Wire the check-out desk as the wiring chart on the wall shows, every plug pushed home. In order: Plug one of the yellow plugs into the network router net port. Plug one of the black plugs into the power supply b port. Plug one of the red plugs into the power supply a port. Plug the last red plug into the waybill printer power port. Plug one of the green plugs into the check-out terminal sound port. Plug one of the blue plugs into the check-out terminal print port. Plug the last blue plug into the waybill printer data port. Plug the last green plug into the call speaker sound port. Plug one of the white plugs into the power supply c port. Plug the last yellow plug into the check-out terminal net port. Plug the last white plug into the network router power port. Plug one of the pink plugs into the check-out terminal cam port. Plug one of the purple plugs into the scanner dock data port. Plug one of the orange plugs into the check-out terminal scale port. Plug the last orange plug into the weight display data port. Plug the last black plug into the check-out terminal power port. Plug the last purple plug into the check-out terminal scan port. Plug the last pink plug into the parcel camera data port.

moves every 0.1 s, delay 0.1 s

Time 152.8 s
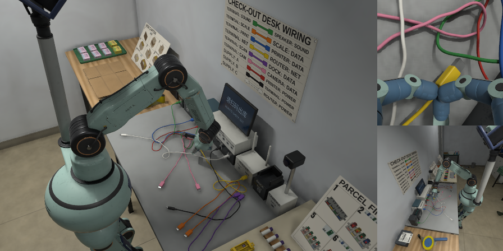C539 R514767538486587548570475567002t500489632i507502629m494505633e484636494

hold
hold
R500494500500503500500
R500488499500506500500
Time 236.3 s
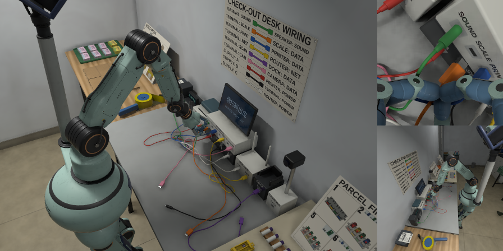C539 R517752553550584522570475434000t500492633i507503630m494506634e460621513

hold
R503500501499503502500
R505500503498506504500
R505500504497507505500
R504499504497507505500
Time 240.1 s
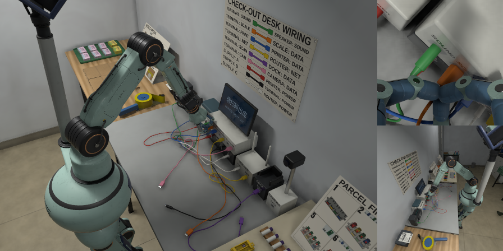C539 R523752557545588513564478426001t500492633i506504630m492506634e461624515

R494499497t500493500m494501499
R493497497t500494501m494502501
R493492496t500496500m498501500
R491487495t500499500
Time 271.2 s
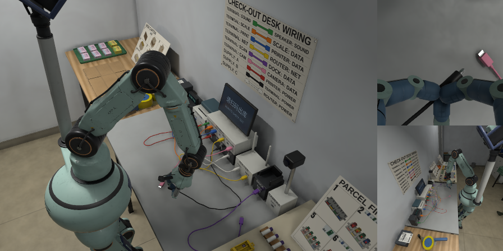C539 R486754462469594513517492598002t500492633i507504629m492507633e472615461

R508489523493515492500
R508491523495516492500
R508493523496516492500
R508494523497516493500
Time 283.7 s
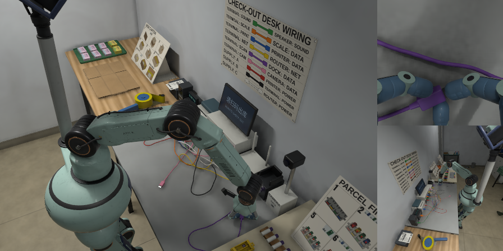C539 R555776448502597524589488543016t500483632i512507630m486509632e496653449

R502500509504507500500t500502499
R501500505t500501500m501499500
Rt500499500i501501500m499501500
Rt500497500i503502500m497502500
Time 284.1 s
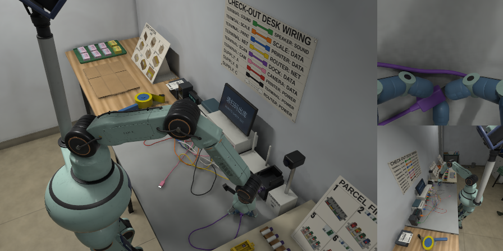C539 R556776452504596529593486533016t500483632i512507630m486509632e496653449

hold
Rm498500500
Rt500499500i502501501
hold
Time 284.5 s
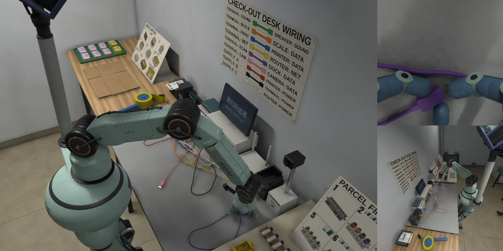C539 R556776452504596529593486533023t500480632i516509631m483511632e496653449

Ri502501502
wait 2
R500499498505502499500
R499499495509504498500i501500500
R498499492511505497500
R498499492512504497500
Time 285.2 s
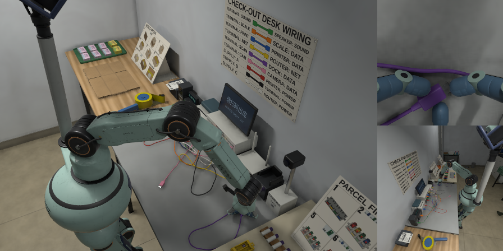C539 R556776451507594535594482530024t500480632i517510632m483510632e495653446

R498500491510503498500
R498501491508503499500
R498501492505502499500
R498502493
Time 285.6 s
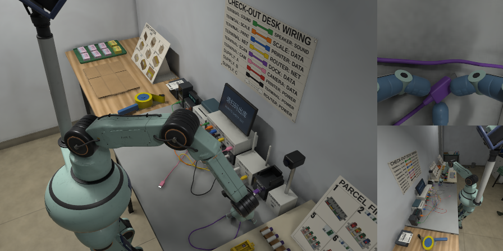C539 R556775448512587548595475521024t500480632i518510632m483510632e494655439

R498502496
hold
Rt500499501m499500500
hold
Rt500504501i496498500m503497500
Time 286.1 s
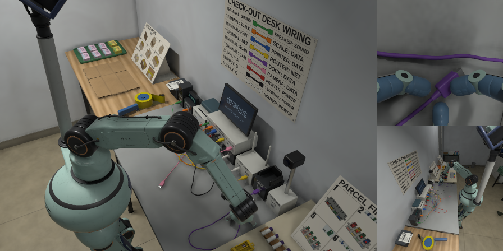C539 R555776446513586549595475520024t500481632i518510632m483511632e494656438

R500502500
R501503500t500504500i496498500m504497500
R501504500t500504500i496498500m504498500
Rt500504500i496498500m504498500
Rt500504500i500500501m504498500
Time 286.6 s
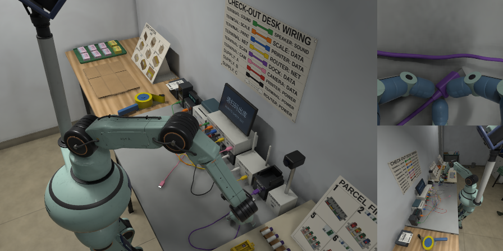C539 R555776446513586549595475520015t500485632i514508632m487508632e494656437

Rt500504500i500501500m504498500
Rt500499500i499500500m501500500
Rt500502498i495498497m503497497
Ri493497497m504497497
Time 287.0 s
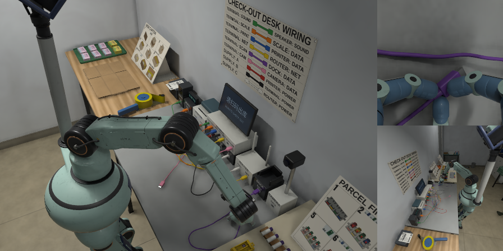C539 R555776446513586549595474520012t500488633i515508632m489507633e494656437

Ri494497498m504497497
Ri497498500
Rt500503498
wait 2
R500499501
R500496501
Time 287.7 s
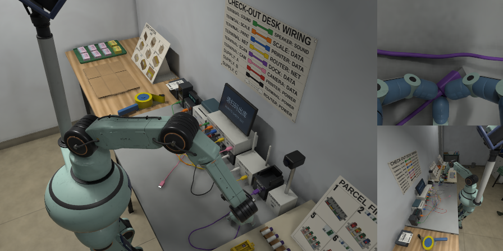C539 R555776446513586549595474520009t500488632i512507631m489507632e494657437

R500492501i497498499
R500489500t500503498i496498498m504497497
R500487500i496498498m505497497
R500486500t500504499m505496497
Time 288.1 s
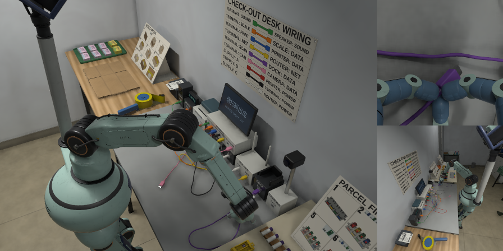C539 R555772446513586549595474520005t500490631i509505630m491506631e493654438

R500488500t500504498i498499499
R500490500t500504498i498499499
Rt500504498m505496496
hold
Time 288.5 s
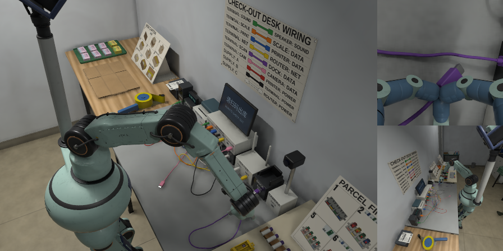C539 R555767446513586549595474520002t500491632i507504629m492506632e492650438

R500500500
hold
R500498500i499500500m504496497
R500490501500501500500t500504498i498499500m505495496
R498480503500503500500
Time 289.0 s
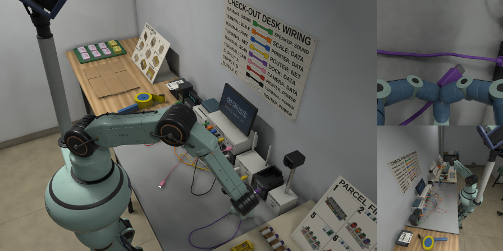C539 R555767446513586549595475520002t500491632i507504629m492506632e492649438

R494473512501506500500m506495496
R489470522501508501500t500505497
R485472531502511501500
R482475537502513501500
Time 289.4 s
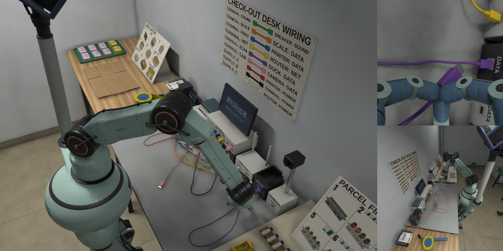C539 R553756451517586548596475512001t500491632i506504630m492506632e487638443

R480479542502515501500
R479485544503516500500
R478491544503516500500
R479495542503515500500
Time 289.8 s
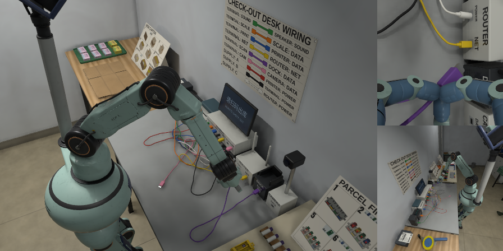C539 R545747469527584546596475489001t500491632i506504630m492506633e479623454

R481498538502514500500
R483500535502513500500
R485500531502512500500
R486500530502511500500
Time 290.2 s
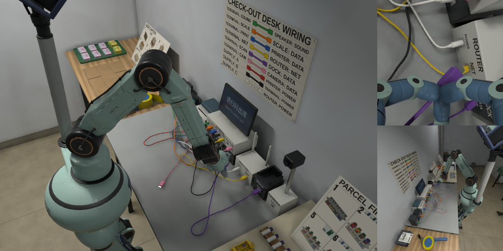C539 R537746486537583542591475468001t500491632i506504630m492506633e473616465

R486499529502510500500
R486499529502510500500
R487498528502510499500
R487498528502509499500
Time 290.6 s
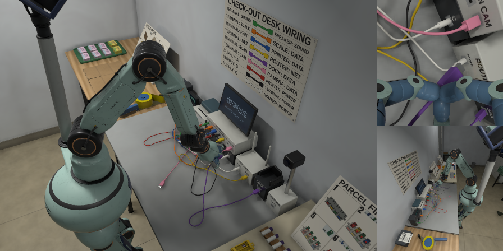C539 R531745499543582537585476453001t500491632i506504630m492506633e470614474

R487498530501509499500
R489500530501508499500
R496506529501508500500
R505512525501507500500
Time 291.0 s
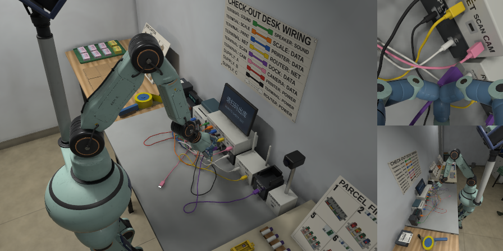C539 R525745512549581533578476442001t500491632i506504630m492506633e466612484

R513515519501505500500
R517516513501503500500
R516511509t500505497i497498498m507494495
R512505507m506494495
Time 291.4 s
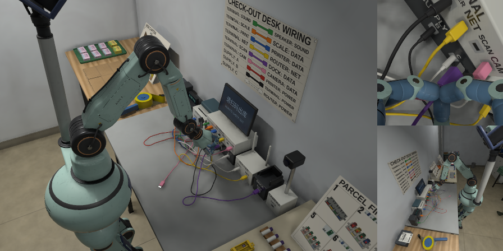C539 R530751521552580529573477435001t500491632i506504630m492506633e470618492

R507501503500500499500
hold
R500500500
hold
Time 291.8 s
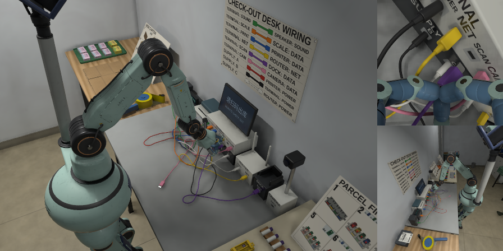C539 R534752522552580529572477435001t500491632i506504630m493506633e472621493

hold
R502500501500501500500
R504500503500502500500
R505500503499502501500
R504499503499502501500
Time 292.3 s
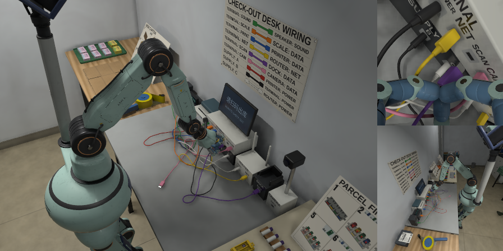C539 R535752523553580529571477434001t500491632i506504630m493506633e472621493

R505499503
R505500503500502500500
R504500502
R504500503
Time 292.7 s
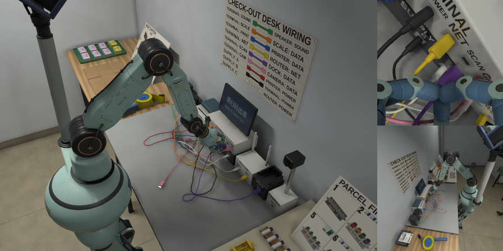C539 R537752524553581527570477432001t500491632i506504630m493506633e472621494

R505500503
R504500502
R504500502
R505500502
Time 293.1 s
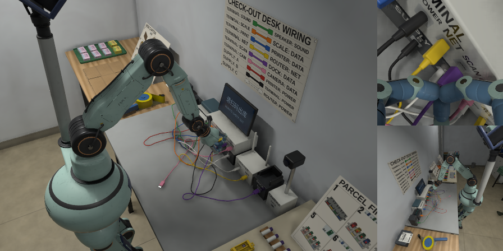C539 R538752525553581526569477432001t500491632i506504630m493506633e473622495

R506500503t500506496i496498498m508494494
R507500504t500507496i495497497m509493493
R508500504
R509500504t500507495
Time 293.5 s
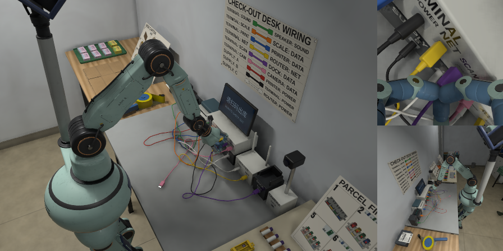C539 R539752526552581526570477432001t500491633i506503630m492506633e473622495

R509501505t500508495
R508501505
hold
R508500504
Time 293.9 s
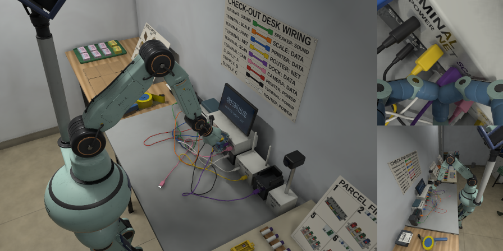C539 R541752526552581526570477432001t500491633i505503629m492506633e473623495

R501501501500500500500
hold
hold
hold
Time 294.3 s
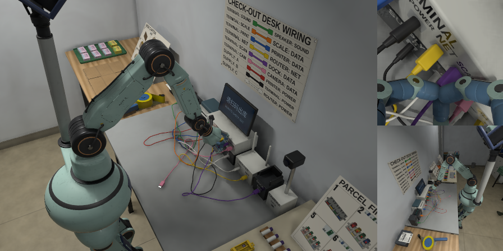C539 R540752526552581526570477432001t500491633i505503630m492506633e473623495

hold
hold
R500500501t500506495i496498497m509494493
R499500500t500501497i501500500m503497496
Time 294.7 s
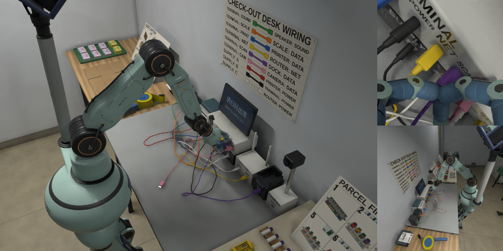C539 R540752526552581526570477432001t500491633i506503630m492506633e473623495

R497501499t500496499i506503502m497500499
R496500498t500494500i507504503m495501500
R494499497t500493501m494501500
R493497496t500494502m494502501
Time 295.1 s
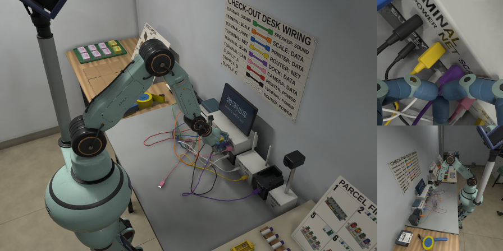C539 R539752526552581526570477432009t500488632i511506632m490506632e473622495

R491490496500501499500t500496501
R488483495500504500500t500499500
R485484494500508500500t500501500m501500500
R484490494499511500500t500497500i505503500m497502500
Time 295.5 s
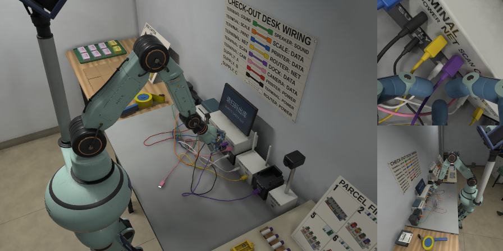C539 R535747524554581524567477429016t500483633i513507633m485508633e469618494

R483495494499513501500
R482499494499514501500
R481501494499516500500m499501500
R481502494499517501500
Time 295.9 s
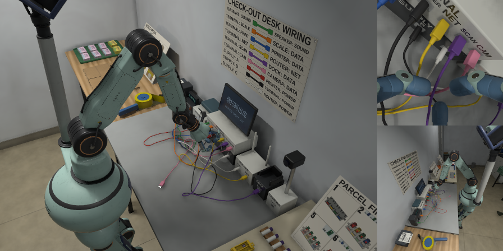C539 R527745521557581512551477417024t500480633i517510633m483510633e463614496

R481501494499518501500
R481501494499519501500
R482501494500520501500
R483501494500519501500
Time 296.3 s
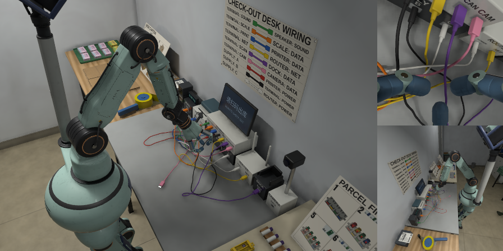C539 R519746518557582496527477407024t500480633i518510633m483510633e459613501

R484501495499519501500
R484501495499519501500
R484501495499519501500
R485500495500519501500
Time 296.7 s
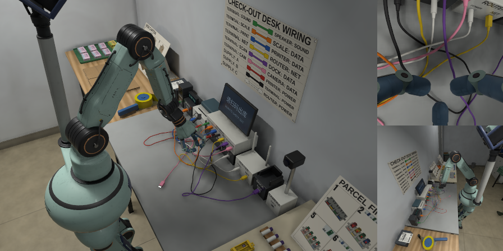C539 R511746515552583480500476403024t500480633i518510633m483510633e455613505

R485500495500519501500
R485501495500519501500
R485501495500519501500
R486501495500519501500
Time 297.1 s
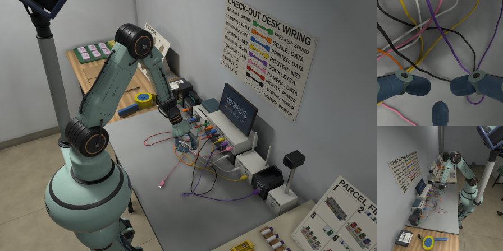C539 R504746512543584466472477407024t500480633i518510633m483510633e454613508

R486501495500519502500
R486502495500519502500
R486502495500519501500
R485503495500519501500
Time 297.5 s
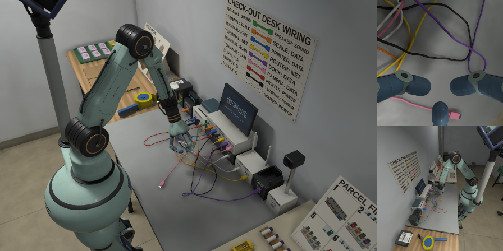C539 R497747510530584456447476419024t500480633i518510633m483510633e454615510

R485503495500518501500
R485504494500519501500
R485506494501519501500
R486507494501519501500
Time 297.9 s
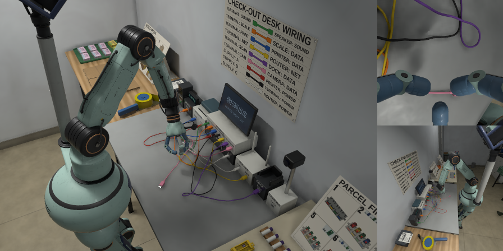C539 R490748507516585450426476437024t500480633i518510633m483510633e455616511

R486508494501519501500
R485510494501519501500
R485512494501519501500
R486513494501518501500
